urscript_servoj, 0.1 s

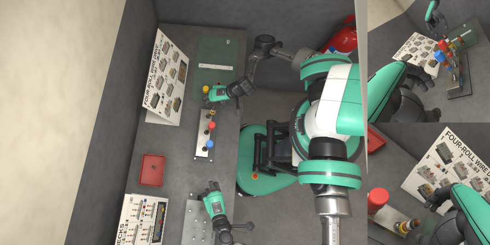R joints 63 38 -53 126 40 -103 64, 456 -85 211, 2 0 -100, 100 0 2, 47, tips 15 15 124, 23 78 126, 7 78 125, -10 40 66, -22 39 59. L joints 18 100 -25 106 161 -55 -87, 418 304 208, 14 -38 -91, -32 86 -40, 37, tips 15 -21 124, 24 -73 125, 6 -73 125, -10 -41 66, -21 -40 59. Torso joints 279. Base. Camera 493 336 1281, 8 -28 -96, -99 -13 -5
servoj([1.1071, 0.6649, -0.9269, 2.2038, 0.6917, -1.8020, 1.1133]) # right
rq_move(129) # right
set_thumb([0.015, 0.015, 0.124]) # right
set_index([0.023, 0.078, 0.126]) # right
set_middle([0.007, 0.078, 0.125]) # right
set_ring([-0.010, 0.040, 0.066]) # right
set_little([-0.022, 0.039, 0.059]) # right
servoj([0.3082, 1.7506, -0.4293, 1.8538, 2.8038, -0.9607, -1.5232]) # left
rq_move(155) # left
set_thumb([0.015, -0.021, 0.124]) # left
set_index([0.024, -0.073, 0.125]) # left
set_middle([0.006, -0.073, 0.125]) # left
set_ring([-0.010, -0.041, 0.066]) # left
set_little([-0.021, -0.040, 0.059]) # left
set_torso([0.279])
set_base([0.000, 0.000, 0.0000])

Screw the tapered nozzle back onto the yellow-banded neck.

servoj([1.0957, 0.7338, -0.8661, 2.2381, 0.7468, -1.7972, 1.0807]) # right
rq_move(130) # right
set_little([-0.021, 0.039, 0.059]) # right
servoj([0.3088, 1.7521, -0.4295, 1.8565, 2.8041, -0.9587, -1.5224]) # left
rq_move(156) # left
set_ring([-0.010, -0.041, 0.065]) # left
set_little([-0.021, -0.039, 0.059]) # left
set_base([0.000, 0.000, -0.0003])
